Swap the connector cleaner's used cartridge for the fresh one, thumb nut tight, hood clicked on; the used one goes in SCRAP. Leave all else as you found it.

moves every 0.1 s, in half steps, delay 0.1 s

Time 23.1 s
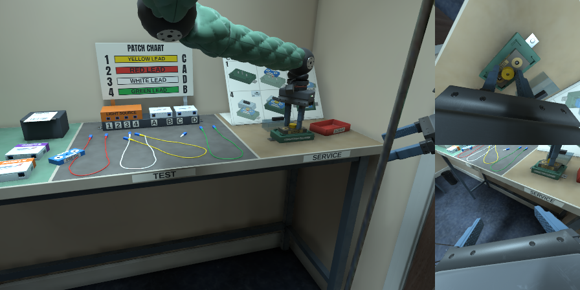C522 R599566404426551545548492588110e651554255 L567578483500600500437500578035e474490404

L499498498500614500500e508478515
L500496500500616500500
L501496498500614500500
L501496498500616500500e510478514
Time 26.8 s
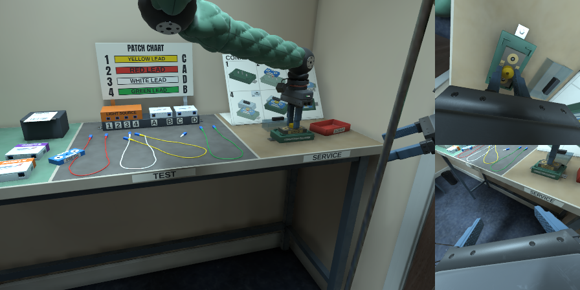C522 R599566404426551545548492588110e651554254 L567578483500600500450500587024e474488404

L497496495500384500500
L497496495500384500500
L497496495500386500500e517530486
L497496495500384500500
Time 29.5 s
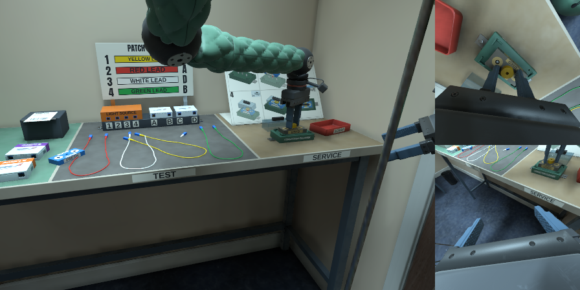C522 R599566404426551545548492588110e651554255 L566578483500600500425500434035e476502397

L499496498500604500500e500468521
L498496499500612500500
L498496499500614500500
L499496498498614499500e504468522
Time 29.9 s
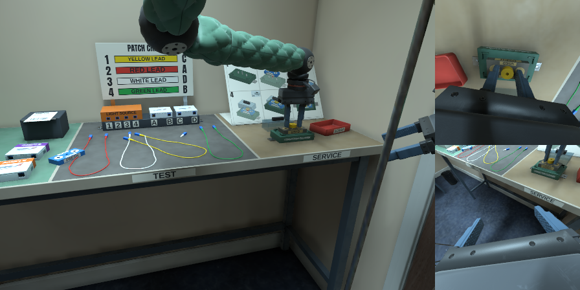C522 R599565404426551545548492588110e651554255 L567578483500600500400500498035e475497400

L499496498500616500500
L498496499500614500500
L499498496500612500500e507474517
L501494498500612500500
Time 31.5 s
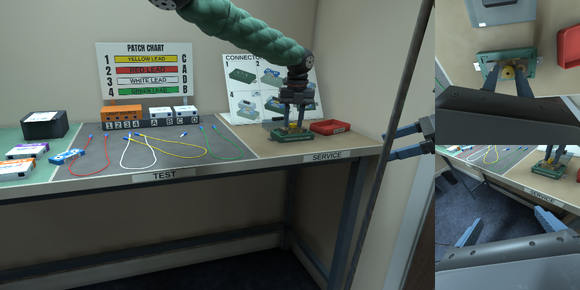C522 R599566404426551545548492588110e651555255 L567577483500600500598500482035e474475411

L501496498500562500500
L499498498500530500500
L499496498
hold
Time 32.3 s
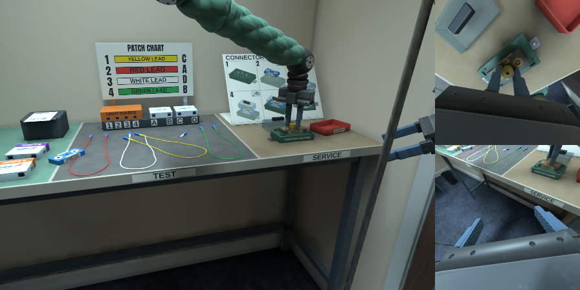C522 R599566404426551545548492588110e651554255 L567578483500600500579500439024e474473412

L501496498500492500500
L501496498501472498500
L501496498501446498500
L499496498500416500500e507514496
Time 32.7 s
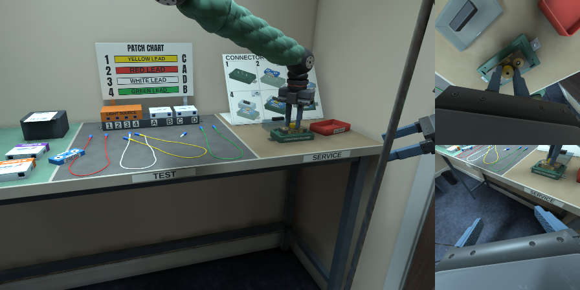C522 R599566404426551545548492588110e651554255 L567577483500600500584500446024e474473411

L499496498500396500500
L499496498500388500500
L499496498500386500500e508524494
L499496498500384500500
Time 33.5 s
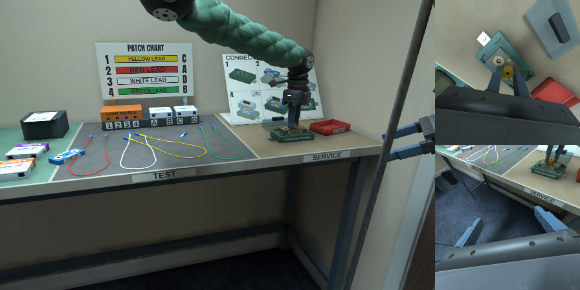C522 R599566404426551545548492588110e651554255 L567577483500600500557500582024e473481408

L497496497500382500500e511526491
L497496497500386500500
L497496497500386500500
L497496495500386500500e512530489
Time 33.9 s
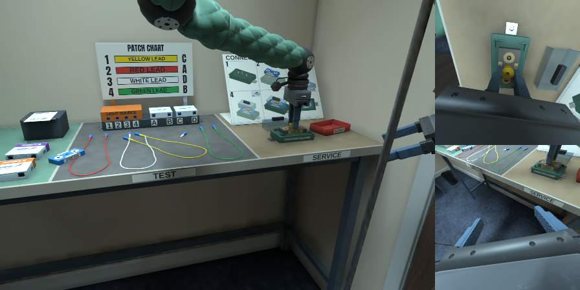C522 R599566404426551545548492588110e651554254 L567577483500600500477500597024e473486405

L497496495500384500500
L497496495500386500500e514528490
L497496495500386500500
L497496495500386500500
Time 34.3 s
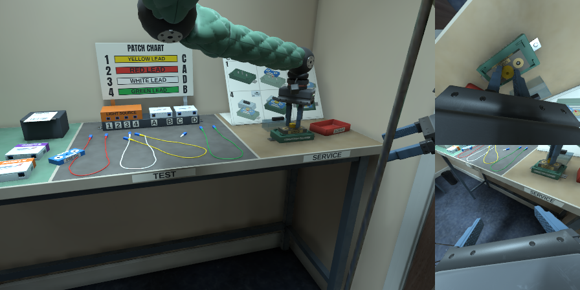C522 R599566404426551545548492588110e651554254 L567577483500600500412500548024e474492402

L497496495500384500500e517534486
L497496495498386499500
L500496494498392499500e519530487
L500496494500410500500
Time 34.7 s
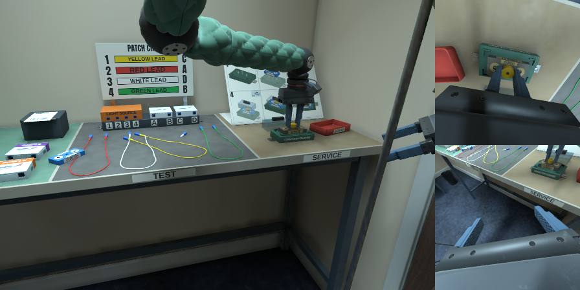C522 R599566404426551545548492588110e651555254 L567577483500600500405500468024e475499399

L500496494500440500500
L499496496500468500500
hold
hold
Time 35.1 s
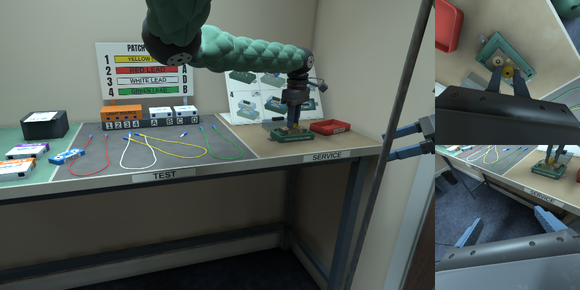C522 R599566404426551545548492588110e651555254 L567577483500600500430500429024e476503397

L499496498500500500500
hold
hold
hold
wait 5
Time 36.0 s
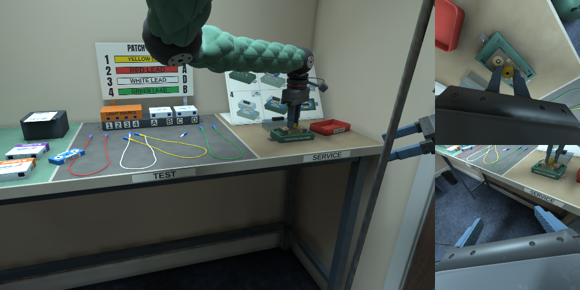C522 R599566404426551545548492588110e651555255 L567577483500600500431500427024e477503397

L499496498500500500511
hold
hold
hold
L499498498500510500500
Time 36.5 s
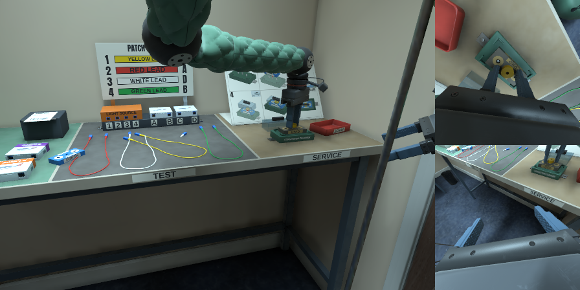C522 R599566404426551545548492588110e651555255 L566577483500600500431500427035e477503397

L501498496500532500500
L501496496500558500500
L501496496500586500500e499474516
L499496498500606500500
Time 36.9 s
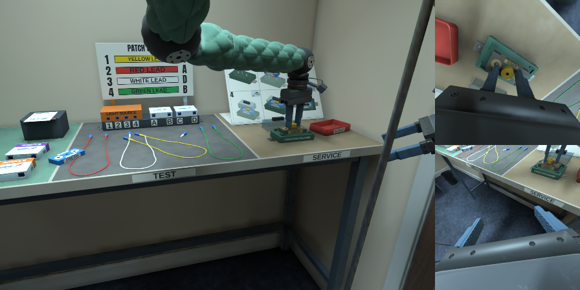C522 R599566404426551545548492588110e651555255 L567577483500600500413500451035e476501397

L498496499500614500500
L499496498500616500500e502468520
L499496498498614499500
L499496498498614499500
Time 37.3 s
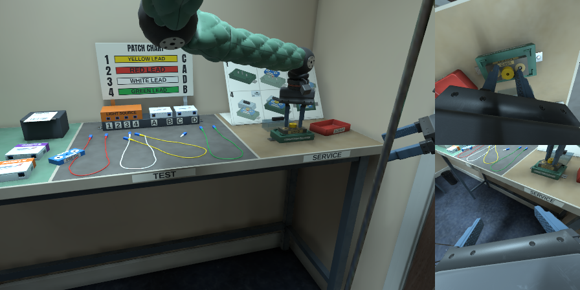C522 R599565404426551545548492588110e651555255 L567577483499600500405499531035e474495401

L499498498500614500500e505472518
L499496498500616500500
L498494499500616500500
L499496498500614500500e508476515
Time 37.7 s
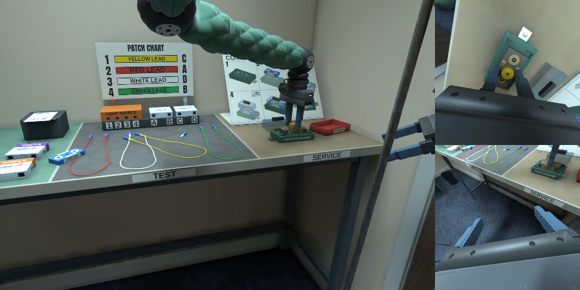C522 R599566404426551545548492588110e651555255 L567577483500600500458500591035e473488405

L498496499500616500500
L499496498500616500500
L501496498500616500500e510480514
L501496498500614500500
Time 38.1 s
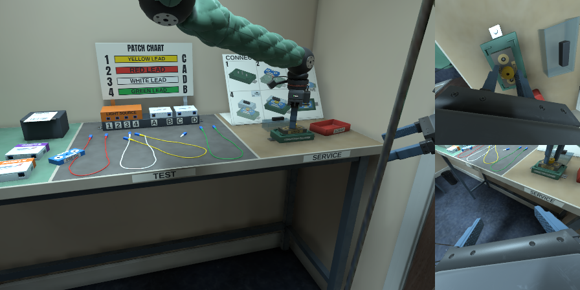C522 R599566404426551545548492588110e651554255 L567577483500600500540500591035e473483407

L499496498500614500500e512478514
L499496498500614500500
L499496498500616500500
L499498496500614500500e511484512
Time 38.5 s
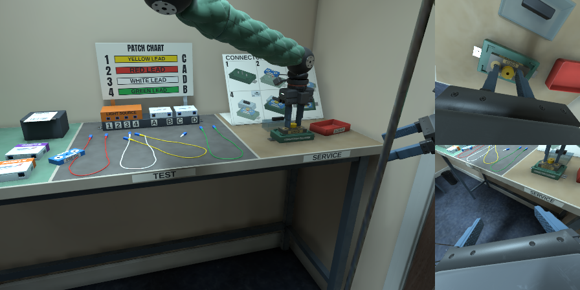C522 R599566404426551545548492588110e651554255 L567577483500600500595500532035e473478409

L501496498500616500500
L501496498500604500500
L499496498498586499500
L498496499500558500500
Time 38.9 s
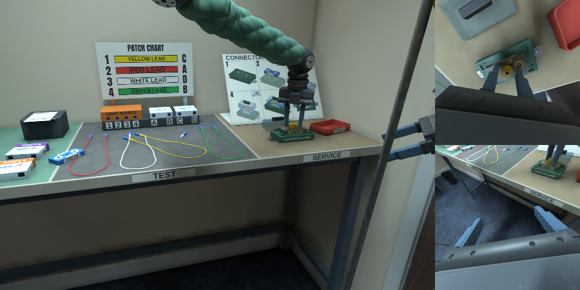C522 R599566404426551545548492588110e651555255 L567577483500600500589500455035e474474411

L499498498500528500500e513494506
hold
L499496498
L499496498500500500465
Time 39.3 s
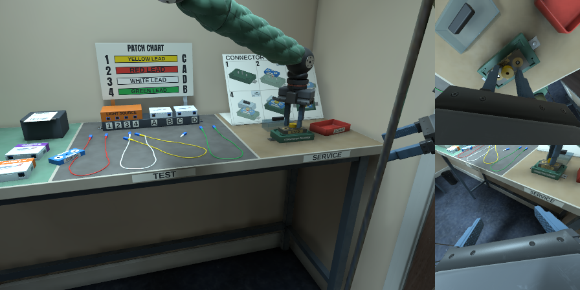C522 R599566404426551545548492588110e651555255 L567577483500600500579500439035e474472412

hold
hold
hold
L499498498500490500500
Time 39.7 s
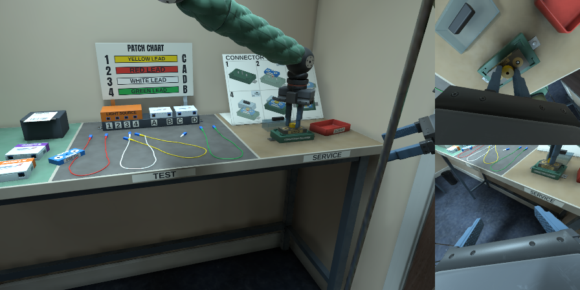C522 R599566404426551545548492588110e651555255 L567577483500600500579500439025e474472412

L499498498500470500500
L499498498500442500500
L499498498500414500500
L499498498500396500500e506522494
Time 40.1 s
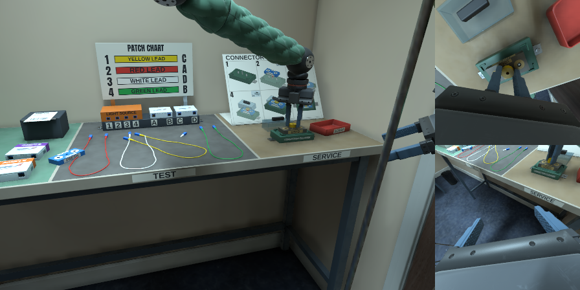C522 R599566404426551545548492588110e651555255 L567577483500600500594500465025e474473411

L499498498500386500500
L499498498500382500500
L499498498500386500500e509524492
L499498498500386500500
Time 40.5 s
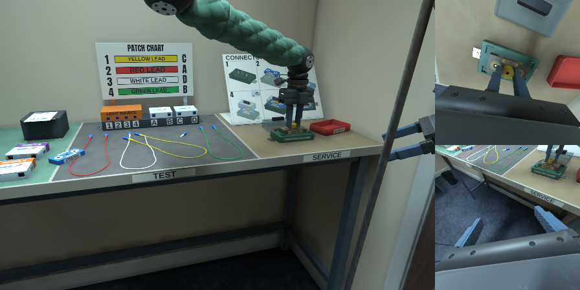C522 R599566404426551545548492588110e651555255 L567577483500600500590500544025e473478410

L499498498500384500500
L497498497500384500500e507526490
L497498497500386500500
L497498497500386500500
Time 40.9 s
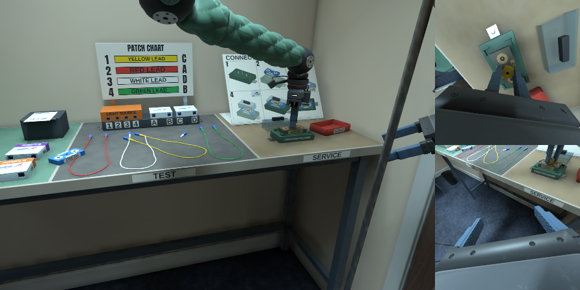C522 R599566404426551545548492588110e651555255 L567577483500600500527500596025e473482407

L497498497500386500500e511528491
L497498497500384500500
L497498495500386500500
L497498495500386500500e514528490
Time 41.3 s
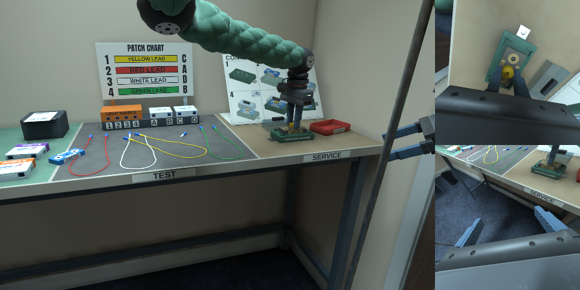C522 R599566404426551545548492588110e651555255 L567577483500600500447500585024e473488405

L497498495500384500500
L497498495500386500500
L497498495500386500500e517534486
L497498495498386499500
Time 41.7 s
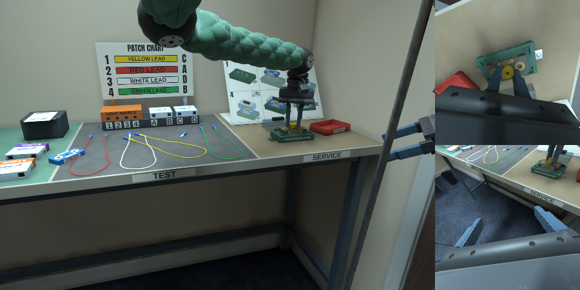C522 R599566404426551545548492588110e651554254 L567577483500600500401500517024e474494401

L497498495498384499500e519532487
L499498496498390499500
L499498496500414500500
L499498496500442500500
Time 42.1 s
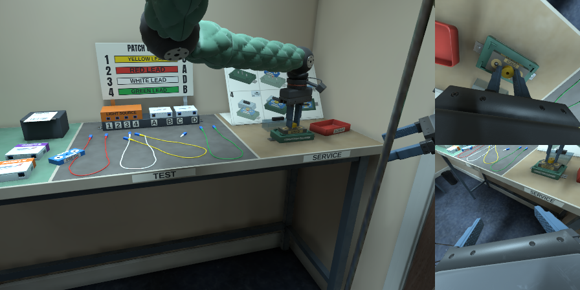C522 R599566404426551545548492588110e651555255 L567577483500600500419500442024e475500398

L499498496498472499500
hold
hold
L499498496500500500510
hold
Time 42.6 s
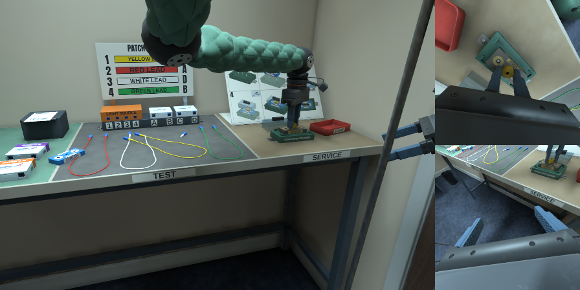C522 R599566404426551545548492588110e651555255 L567577483500600500431500427024e476503396

hold
hold
L501496496500510500500
L501496498500532500500e507486512
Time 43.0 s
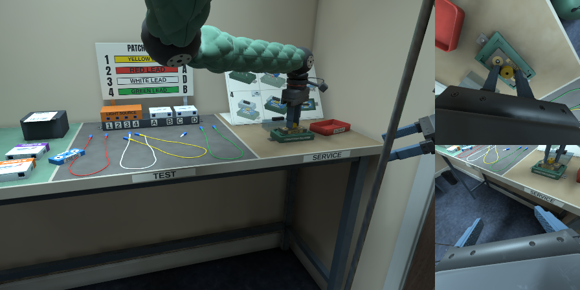C522 R599566404426551545548492588110e651555255 L566577483500600500432500427034e476503396

L501496498500558500500
L498496499500588500500
L499496498500606500500e502468521
L499494498500612500500
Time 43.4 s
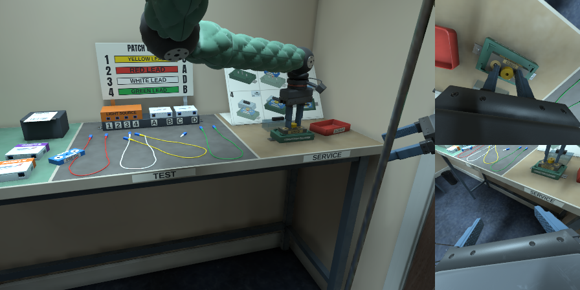C522 R599566404426551545548492588110e651555255 L567577483500600500408500460034e475500398

L499496498500614500500
L499498498500614500500e504470520
L498496499500614500500
L498494499500616500500
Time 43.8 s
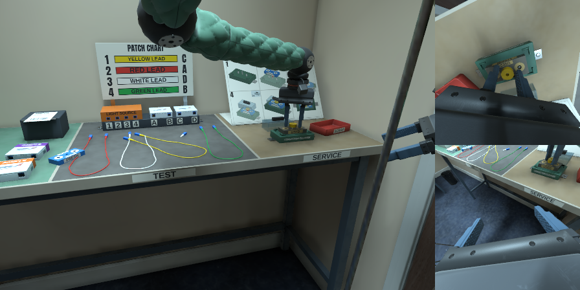C522 R599566404426551545548492588110e651554255 L567577483500600500408500540034e474493402

L501496498500616500500e509474517
L501496498500616500500
L499496498500614500500
L499496498500616500500e508476515
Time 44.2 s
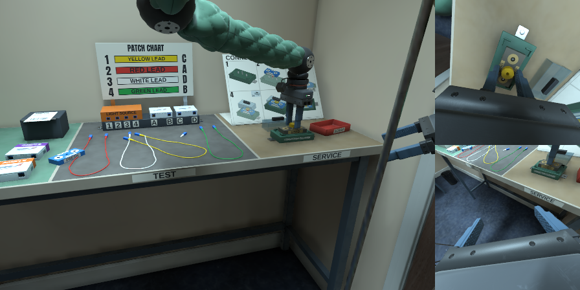C522 R599565404426551545548492588110e651554255 L567577483500600500468500595034e473486405

L499498498500616500500
L501496498500616500500
L499498496500614500500e512480514
L499496498500616500500
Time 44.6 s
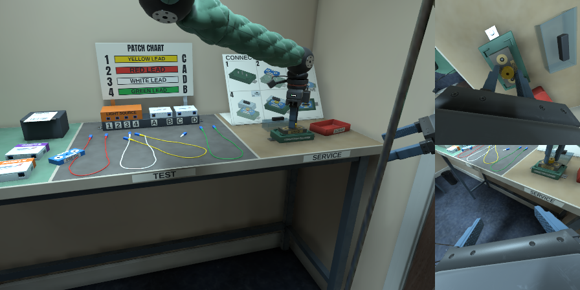C522 R599566404426551545548492588110e651555255 L567577483500600500549500587034e473482408

L500494500500616500500
L501496498500614500500e514484510
L499496498500616500500
L499496498500616500500
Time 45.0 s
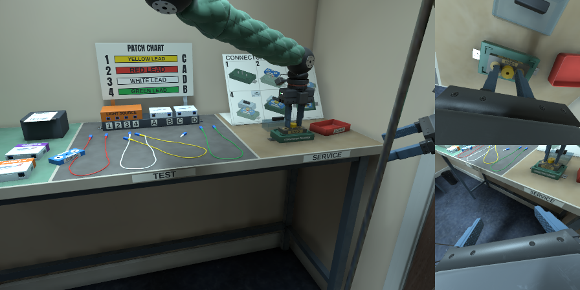C522 R599566404426551545548492588110e651554255 L567577483500600500598500522034e474477410

L499498496500606500500e512488510
L498496499501586498500
L498496499500556500500
L499498498500528500500
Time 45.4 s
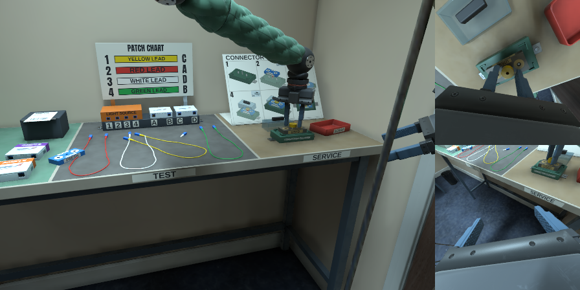C522 R599566404426551545548492588110e651555255 L567577483500600500589500454034e474473412

hold
hold
L499496498500500500465
hold
hold
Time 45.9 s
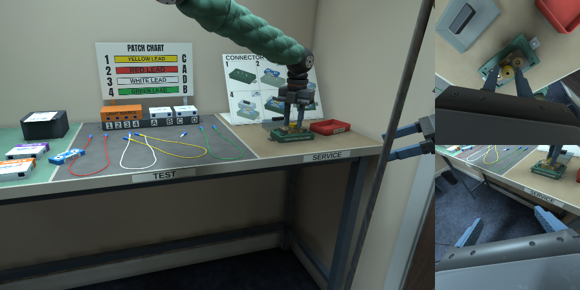C522 R599566404426551545548492588110e651555255 L567577483500600500579500439034e474473412

hold
hold
hold
L501496498500494500500
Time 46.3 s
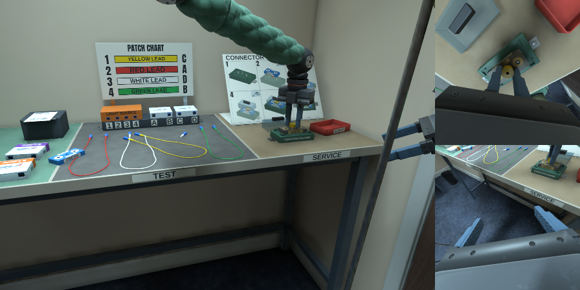C522 R599566404426551545548492588110e651555255 L567577483500600500579500439025e474473412

L501496498500478500500
L499496498500460500500
L499494498500442500500e507508498
L499494498500428500500
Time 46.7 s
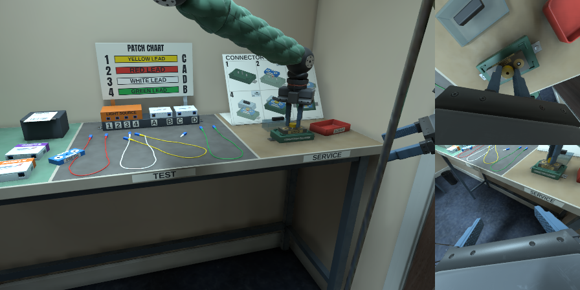C522 R599566404426551545548492588110e651555255 L567577483500600500590500456025e474473411

L499494498500422500500
L499492498500422500500
L499492498500422500500e507512498
L499492498500422500500e509510498
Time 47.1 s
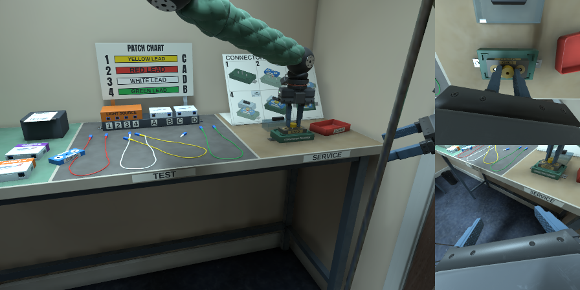C522 R599566404426551545548492588110e651555255 L567577483500600500599500510025e473476410

L499490498500422500500e507514496
L499492498500422500500e508518494
L499496498500422500500e510520495
L499496498500428500500
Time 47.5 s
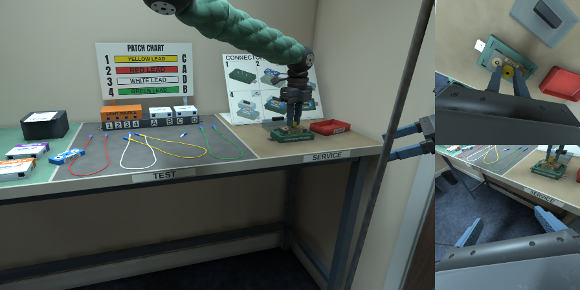C522 R599565404426551545548492588110e651554254 L567576483500600500578500563025e473478409

L498498499500444500500
L499498498500460500500
L499498498502480501500
hold
